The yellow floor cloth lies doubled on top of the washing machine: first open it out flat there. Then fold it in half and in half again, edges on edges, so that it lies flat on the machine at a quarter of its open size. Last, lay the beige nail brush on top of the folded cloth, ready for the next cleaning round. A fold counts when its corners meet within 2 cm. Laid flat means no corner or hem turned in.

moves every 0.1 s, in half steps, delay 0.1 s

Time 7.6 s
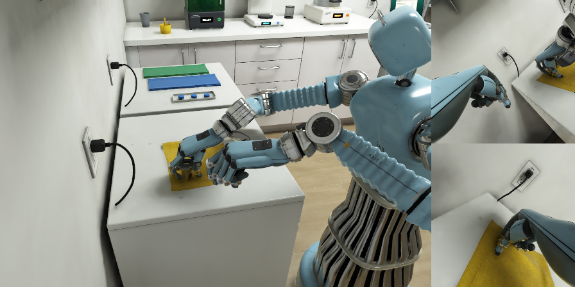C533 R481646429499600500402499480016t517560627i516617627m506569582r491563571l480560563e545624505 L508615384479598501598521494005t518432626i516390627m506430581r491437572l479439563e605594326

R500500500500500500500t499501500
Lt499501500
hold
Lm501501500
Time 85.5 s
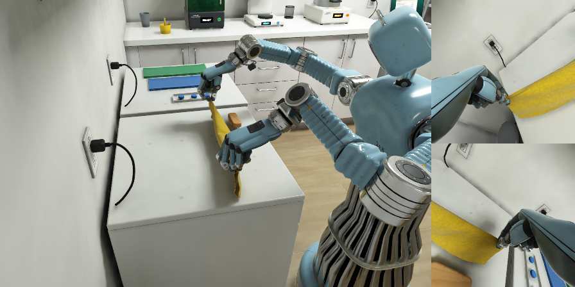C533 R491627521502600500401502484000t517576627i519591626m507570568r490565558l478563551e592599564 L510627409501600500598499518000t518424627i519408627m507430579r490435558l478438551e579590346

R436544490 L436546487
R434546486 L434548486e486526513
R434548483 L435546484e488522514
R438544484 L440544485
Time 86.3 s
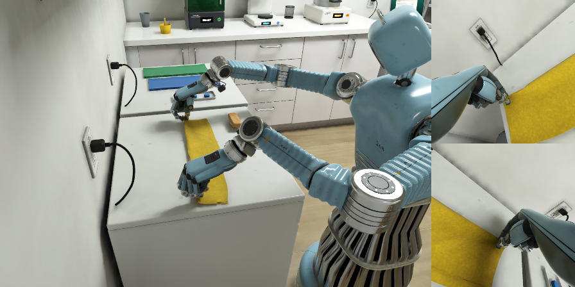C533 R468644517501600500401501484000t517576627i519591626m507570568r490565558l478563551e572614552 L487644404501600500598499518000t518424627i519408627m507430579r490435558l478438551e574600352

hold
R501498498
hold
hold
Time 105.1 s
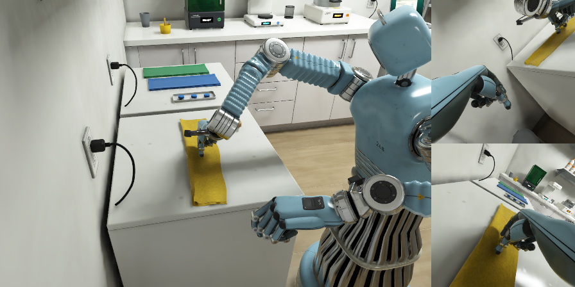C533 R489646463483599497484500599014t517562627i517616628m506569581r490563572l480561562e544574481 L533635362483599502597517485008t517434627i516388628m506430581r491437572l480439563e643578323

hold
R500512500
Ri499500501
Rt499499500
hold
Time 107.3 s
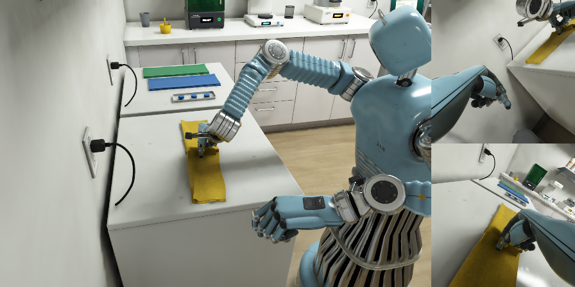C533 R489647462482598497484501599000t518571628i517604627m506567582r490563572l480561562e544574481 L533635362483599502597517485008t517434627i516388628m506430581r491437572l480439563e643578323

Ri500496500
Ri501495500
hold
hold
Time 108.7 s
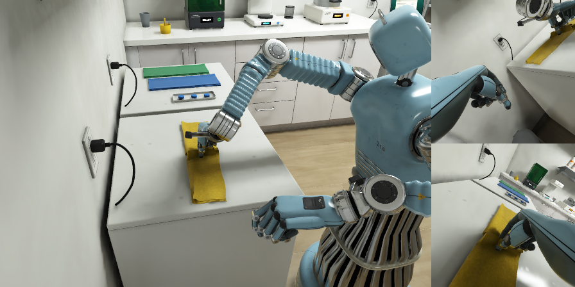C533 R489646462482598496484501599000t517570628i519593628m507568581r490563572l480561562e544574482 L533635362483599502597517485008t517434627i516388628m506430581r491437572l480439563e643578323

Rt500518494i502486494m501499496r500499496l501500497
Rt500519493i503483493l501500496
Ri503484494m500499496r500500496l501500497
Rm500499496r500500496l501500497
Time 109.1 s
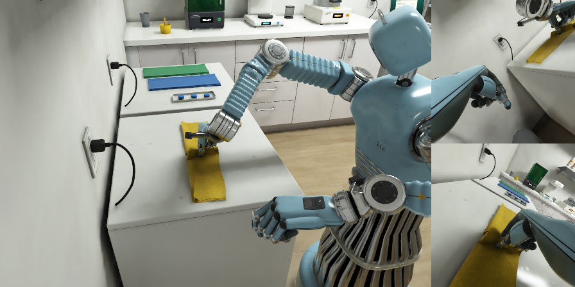C533 R489647462482598496483501599000t518575627i519591626m507570580r491562568l480561558e544574481 L533635362483599502597517485008t517434627i516388628m506430581r491437572l480439563e643578323

Rm500499496r500500496l500500497
Rm500499496r500500496l500500497
R502498501r500500496l500500497
R502462497m501499496r499500496l500500497
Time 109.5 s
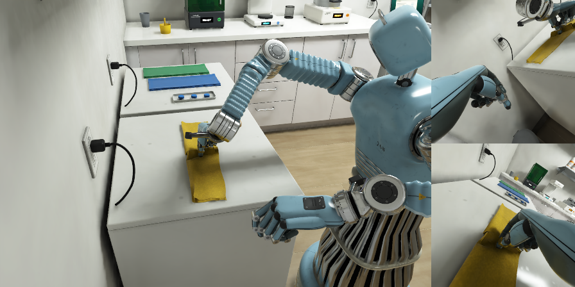C533 R489646462483598496484501599000t518575627i519591626m507570578r491562563l479561554e544574481 L533635362483599502597517485008t517434627i516388628m506430581r491437572l480439563e643578323

R501424491l500501497
R504404488m500499496r499501497e520452492
R505404486m500499496l500501498e530440482
R503404485m500499496r500502498e529446479
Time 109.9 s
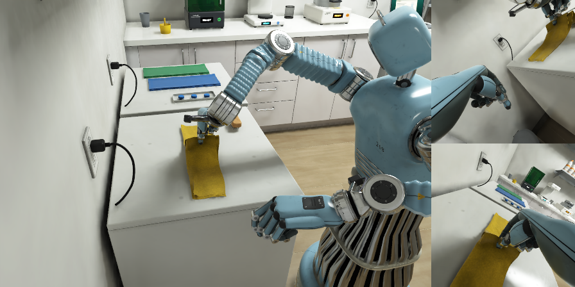C533 R490628460483598497484501599000t517575627i519591626m507571576r490562559l478563551e548564480 L533635362483599502597517485008t517434627i516388628m506430581r491437572l480439563e643579323

R503402485m500499496e527456482
R502404487r500502499e529458476
R502406487m500499496r499502499e531460473
R504404488m500500496e525470474
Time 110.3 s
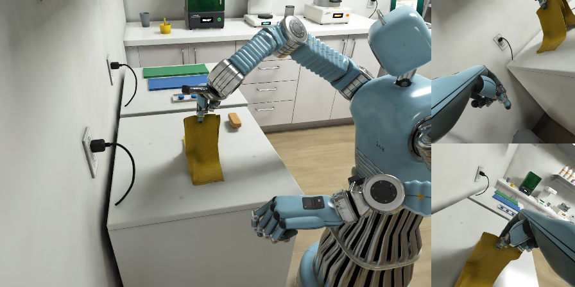C533 R490606456483599497484501599000t517575627i519591626m507570573r490564558l478563551e555554474 L533635362483599502597517485008t517434627i516388628m506430581r491437572l480439563e643578323

R502410487e521482473
R501422488m500500496e518488471
R503442492
R502472497m501499497
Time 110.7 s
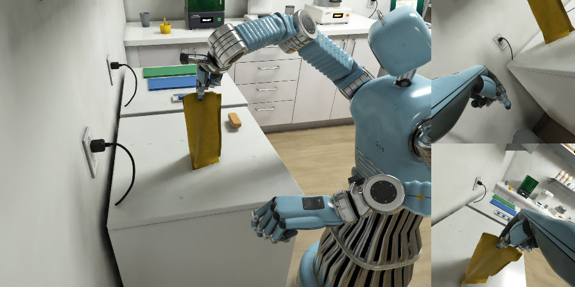C533 R491588454483599497484501599000t517575627i519591626m507571569r490564557l478563550e559551469 L533635362483599502597517485008t517434627i516388628m506430581r491437572l480439563e643578323

Rm501498498
hold
Rm500498498
hold
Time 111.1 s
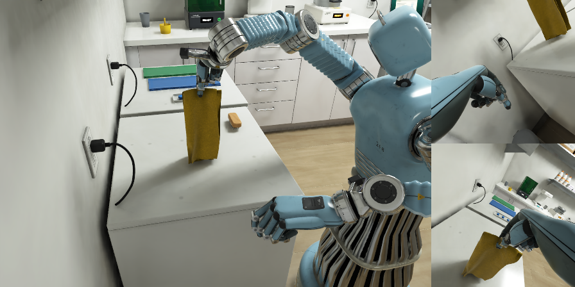C533 R490588454483599497484500599000t517575627i519591626m507571568r490564557l478563550e559551468 L533635362483599502597517485008t517434627i516388628m506430581r491437572l480439563e643578323

hold
R499498504
hold
hold
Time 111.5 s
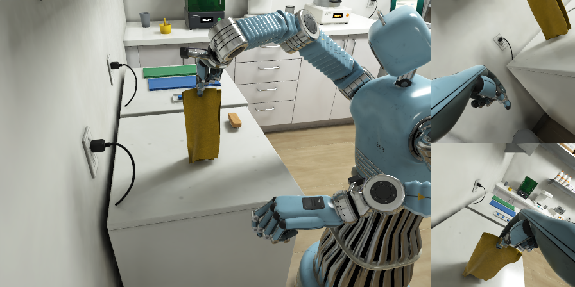C533 R490587454483598497484500599000t517575627i519591626m507570568r490564557l478563550e559551469 L533635362483599502597517485008t517434627i516388628m506430581r491437572l480439563e643578323

hold
hold
hold
hold
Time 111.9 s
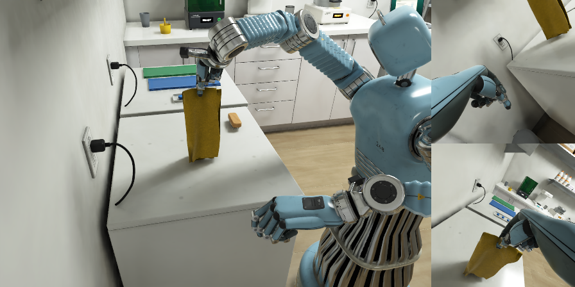C533 R490587454483598497484500599000t517575627i519591626m507570568r490564557l478563550e559551469 L533635362483599502597517485008t517434627i516388628m506430581r491437572l480439563e643578323

hold
hold
hold
hold
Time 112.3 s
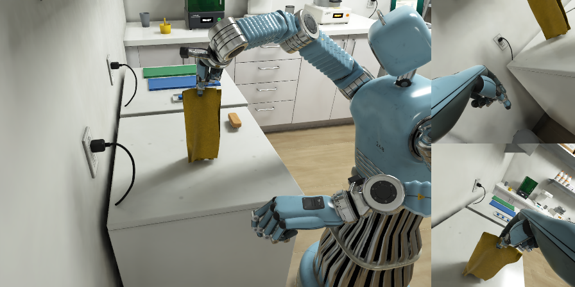C533 R490587454483598497484500599000t517575627i519591626m507570568r490564557l478563550e559551469 L533635362483599502597517485008t517434627i516388628m506430581r491437572l480439563e643578323

hold
hold
hold
hold
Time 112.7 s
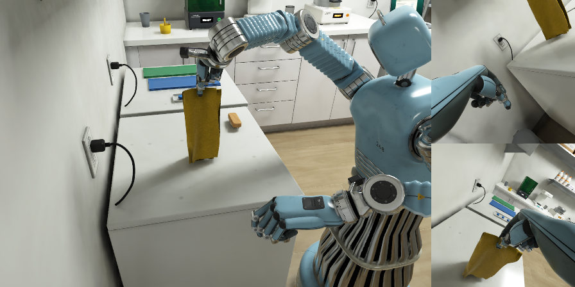C533 R490587454483598497484500599000t517575627i519591626m507570568r490564557l478563550e559551469 L533635362483599502597517485008t517434627i516388628m506430581r491437572l480439563e643578323

hold
hold
hold
hold
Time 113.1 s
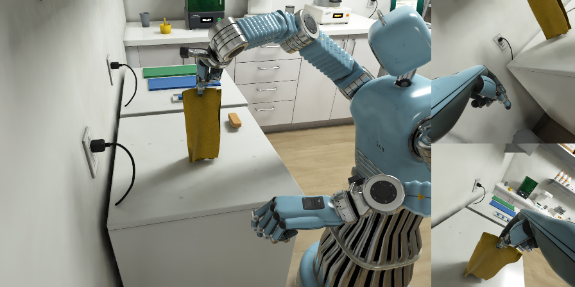C533 R490587454483598497484500599000t517575627i519591626m507570568r490564557l478563550e559551469 L533635362483599502597517485008t517434627i516388628m506430581r491437572l480439563e643578323

hold
hold
R495516535494500498500
R488532570488500499500
R486542587487500498500
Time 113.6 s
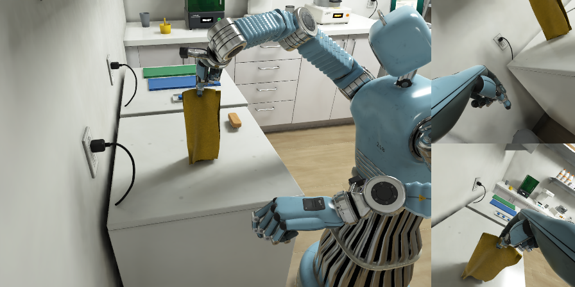C533 R489591461483598493484504599000t517575627i519591626m507570568r490564557l478563550e557549478 L533635362483599502597517485008t517434627i516388628m506430581r491437572l480439563e643578323

R487546586485500497500e495496594
R489552580485500497500e498502587 L501500498
R488556577485500497500e497510581
R488560577485500497500
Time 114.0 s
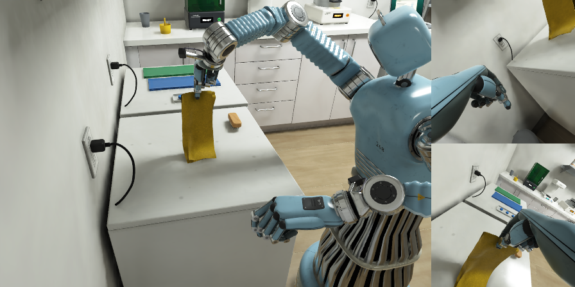C533 R487601477485597483484514598000t517575627i519591626m507570568r490564557l478563550e557549493 L533635362483599502597517485008t517434627i516388628m506430581r491437572l480439563e643579323

R488560577487500498500
R489560575488500496500
R488560574486500495500
R488562574487500498500
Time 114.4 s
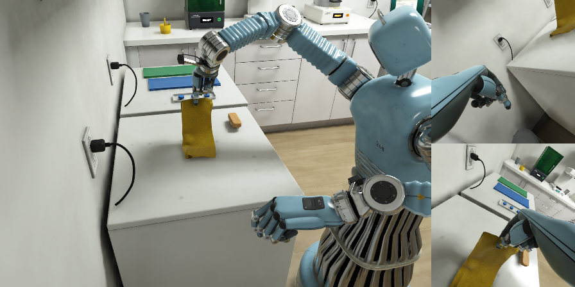C533 R484617495488595471484527595000t517575627i519591626m507570568r490564557l478563550e557556514 L533635362483599502597517485008t517434627i516388628m506430581r491437572l480439563e643578323

R489562575486502500500e512524557
R489560575487502498500
R488558574487500498500
R488560574487500498500
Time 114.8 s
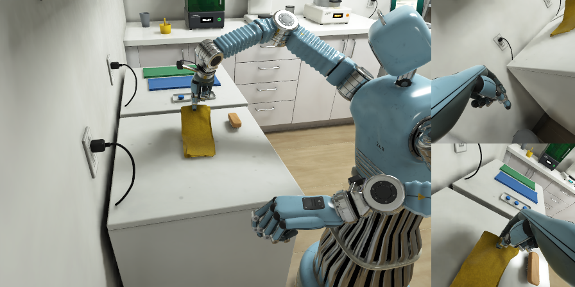C533 R481631512489592461485537592000t517575627i519591626m507570568r490564557l478563550e559563526 L533635362483599502597517485008t517434627i516388628m506430581r491437572l480439563e643578323

R489558572487500498500
R490550564488500499500
R493542551491500499500
R497524529
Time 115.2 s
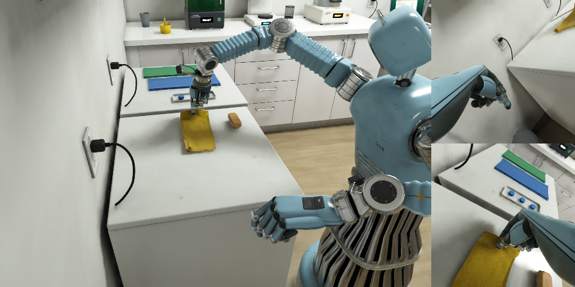C533 R479642525491588453486545588000t517575627i519591626m507570568r490564557l478563550e561570533 L533635362483599502597517485008t517434627i516388628m506430581r491437572l480439563e643578323

R499506509499500502500
hold
hold
hold
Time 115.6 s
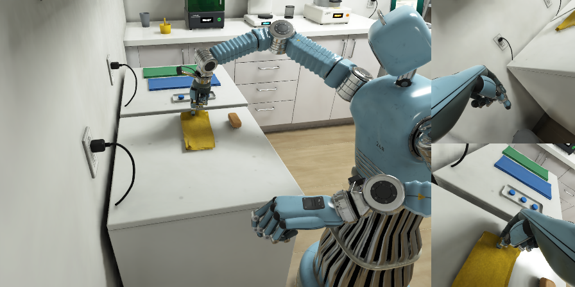C533 R479643526490588453485546588000t517575627i519591626m507570568r490564557l478563550e561570534 L533635362483599502597517485008t517434627i516388628m506430581r491437572l480439563e643578323

hold
R501498498
hold
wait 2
R501500506488500496500
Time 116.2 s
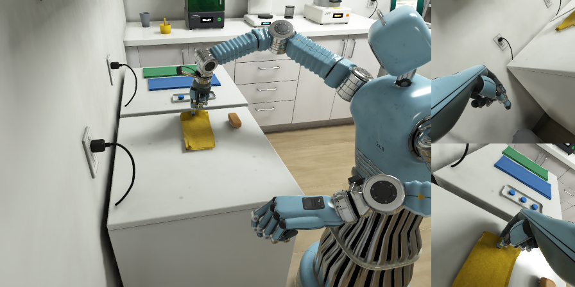C533 R479643526490588453485546588000t517575627i519591626m507570568r490564557l478563550e561570534 L533635362483599502597517485008t517434627i516388628m506430581r491437572l480439563e643578323

R499500512476500496500
R497500518472500495500
R499500516472500495500
R498500513472500495500
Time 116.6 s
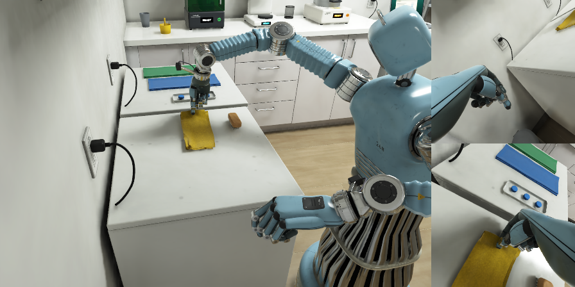C533 R478643528493578438487561579000t517575627i519591626m507570568r490565557l478563550e562574537 L533635362483599502597517485008t517434627i516388628m506430581r491437572l480439563e643578323

R498500513473500496500
R499500509484500499500
hold
hold
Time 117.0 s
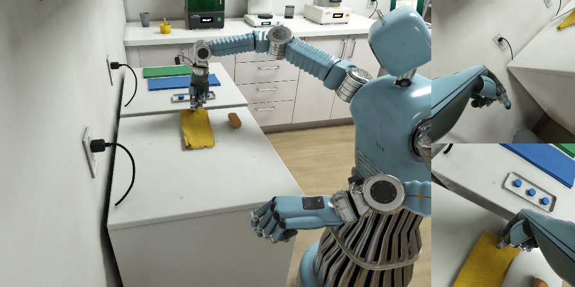C533 R478642530495568427489572568000t517575627i519591626m507570568r490565557l478563550e561576538 L533635362483599502597517485008t517434627i516388628m506430581r491437572l480439563e643578323

R502498501
hold
hold
hold
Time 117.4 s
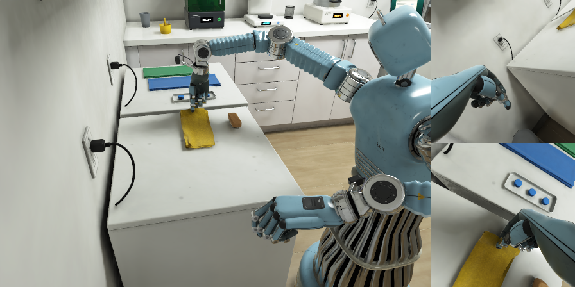C533 R478642530494568427489572568000t517575627i519591626m507570568r490565557l478563550e561576538 L533635362483599502597517485008t517434627i516388628m506430581r491437572l480439563e643578323

R500500500
hold
R501482491e499488494
R504452476e504472491
R507430466502500501500
R509420462
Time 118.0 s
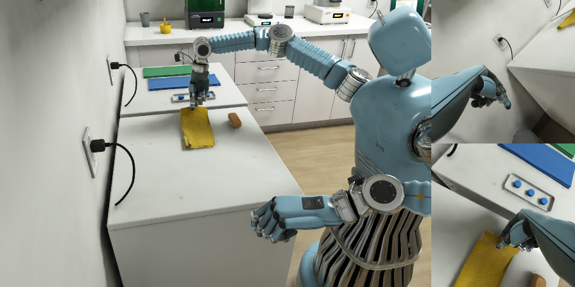C533 R478635526494568427488572569000t517575627i519591626m507570568r490565557l478563550e562571537 L533635362483599502597517485008t517434627i516388628m506430581r491437572l480439563e643578323

R509420460503500499500
R508422457
R509424452
R509428445500500500500
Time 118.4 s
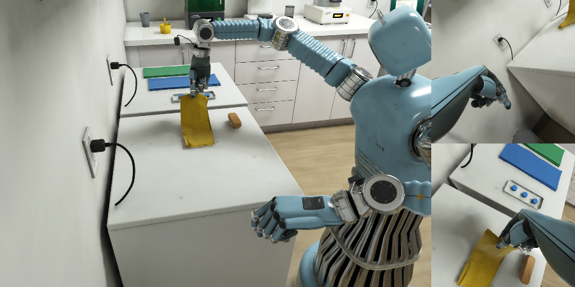C533 R480618517494570429488571570000t517575627i519591626m507570568r490565557l478563550e563565533 L533635362483599502597517485008t517434627i516388628m506430581r491437572l480439563e643578323

R511436439e497466469
R512442433501498498500
R513448429
R514456424500500500500
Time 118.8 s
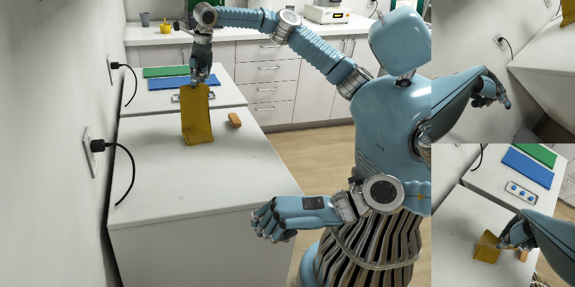C533 R482604503494570429488570571000t517575627i519591626m507570568r490565557l478563550e562558526 L533635362483599502597517485008t517434627i516388628m506430581r491437572l480439563e643578323

R514464420
R514470417
R515472415e494478457
R517472417e496476453
